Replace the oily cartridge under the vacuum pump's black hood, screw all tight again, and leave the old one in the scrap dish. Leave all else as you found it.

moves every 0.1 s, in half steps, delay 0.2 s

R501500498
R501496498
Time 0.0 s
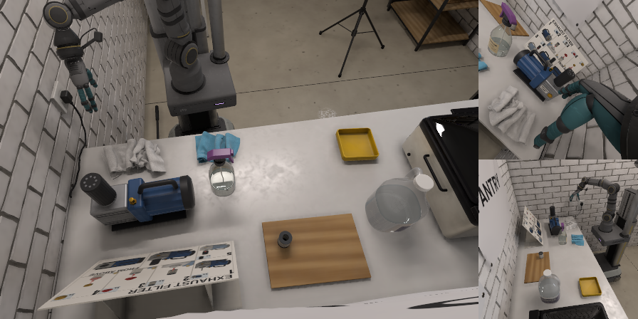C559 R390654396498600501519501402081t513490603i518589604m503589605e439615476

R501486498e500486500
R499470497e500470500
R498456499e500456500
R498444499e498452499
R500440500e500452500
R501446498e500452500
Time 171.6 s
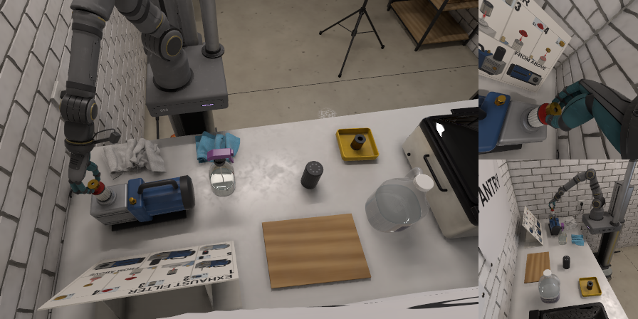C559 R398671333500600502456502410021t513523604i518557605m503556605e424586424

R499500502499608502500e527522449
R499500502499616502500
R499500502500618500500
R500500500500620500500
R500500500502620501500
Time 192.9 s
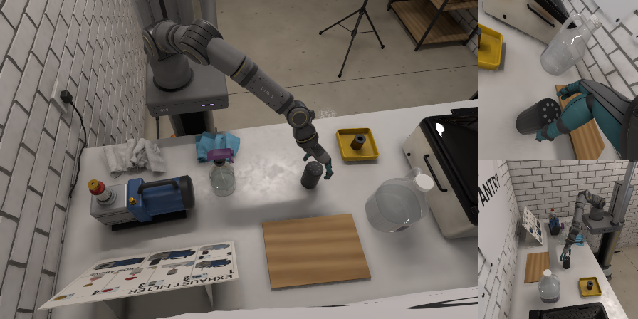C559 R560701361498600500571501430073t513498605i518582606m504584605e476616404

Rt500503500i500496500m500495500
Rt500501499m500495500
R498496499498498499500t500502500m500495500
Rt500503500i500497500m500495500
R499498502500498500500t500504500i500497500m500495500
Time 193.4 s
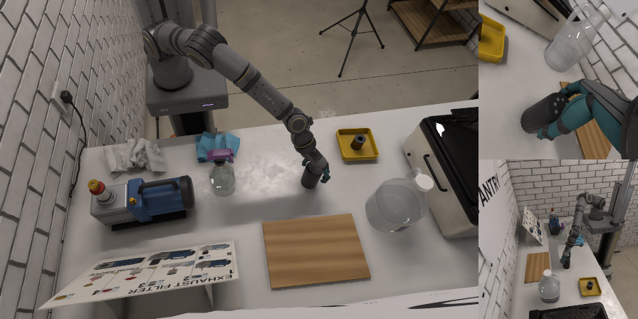C559 R560707361498600500571501430066t513500605i518578606m503580605e478619404

Rt500503500i500497500m500495500
Rt500503500i500497500m500495500
R498498499t500503500i500497500m500495500
Ri500496500m500495500
Rt500498500m500500499
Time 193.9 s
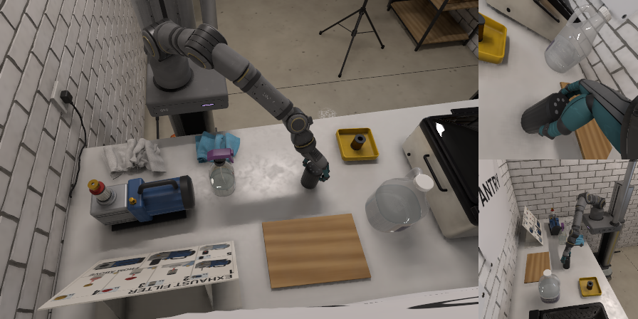C559 R560707361498600500572501431057t513504605i518574606m504573605e478619404

R498494499i500496500m500501500
R498476499500502500500t500507500m500498500
R495454497500504500500t501518499i500493499m500494499
R472430484500508500500t501525498i499489499m500491499e464458498
R445414468500512500500i499488499e445444496
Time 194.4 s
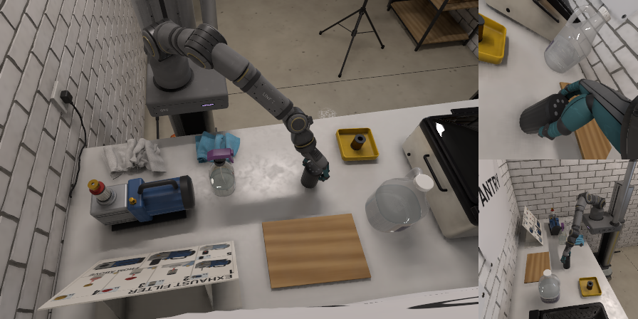C559 R560706361498600500572501431055t513503605i518570606m504571605e478618404

R416406449500514500500t501522497i499486498m500491498
R401406443500514500500i500485498
R394408443500514500500
R393412445500514500500m501491499
R395414446502514501500
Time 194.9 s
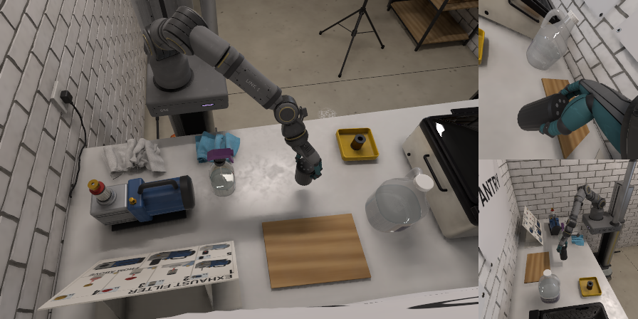C559 R548688353498600499566501425051t513506605i517570605m503570605e465606404

R396412444502514501500
R398410445502514501500
R398408445500516500500
R397408447500516500500
R395408446500514500500e443482518
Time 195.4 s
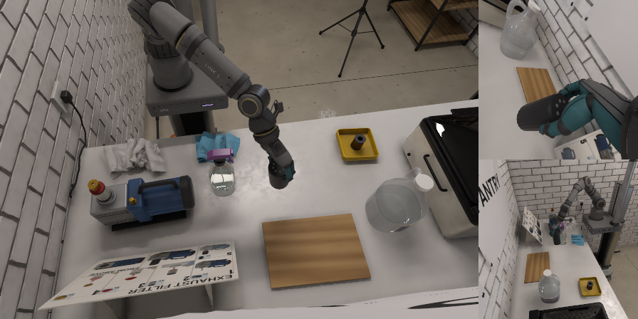C559 R524668341498600500557501418051t513506605i518570605m504569605e448595408

R392414447502512501500
R387420448502510501500
R381424454
R374430462500498500500
R367446474500490500500
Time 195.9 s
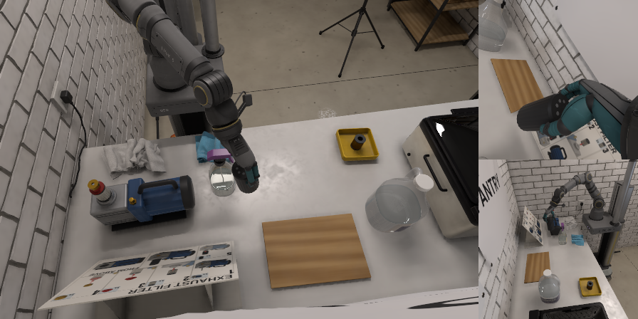C559 R500648329498600500548501412051t513506605i518570605m504569605e435591413

R362464482500484500500e430502517
R359484492500476500500e419510516
R355498499500470500500e414520513
R353510510502466501500e411528513
R355518515502462501500e412536512
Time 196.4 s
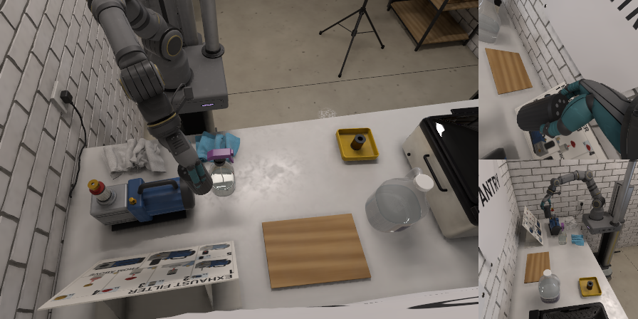C559 R470637323498600500555501416051t513506605i518570605m504570605e421590417

R356522521502460501500
R358522522501460498500
R356522521500460500500
R356524521502460501500
R360524518502460501500
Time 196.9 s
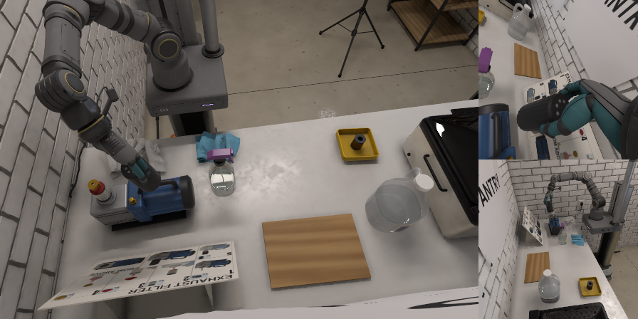C559 R437640327499600499577501436051t513506605i518570605m504570605e402598420

R365524517502462501500
R387520511502466501500
R414518508503474502500
R454512503
hold
